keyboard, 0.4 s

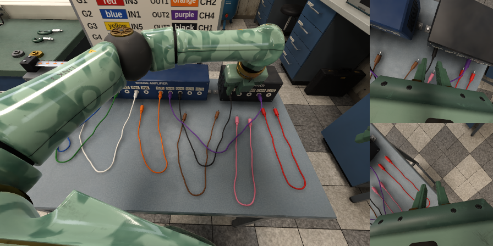R 429 317 185, 19 94 29, 85 -1 -53, 23. L 170 373 417, -2 94 34, 100 0 7, 23. Base. Head 19 53. Camera 472, 0 80 60, 100 0 0

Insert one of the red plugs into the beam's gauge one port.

R> d1 L> d1 x1 B 15 -46 -8.0
